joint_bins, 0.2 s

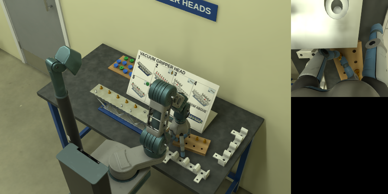R joints 34 -35 5 147 0 28 47, 423 -90 41, 0 0 -100, 69 -73 0, 6, tips 0 -12 157, 114 0 146, 0 13 158, -114 0 146. Torso joints 590. Base. Camera -600 -693 1579, 54 44 -71, 61 -80 -3

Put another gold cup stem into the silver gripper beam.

128 128 128 128 128 128 128 0 128 128 128 127 128 129 128 128 128 131 128 130 128 128 128 128
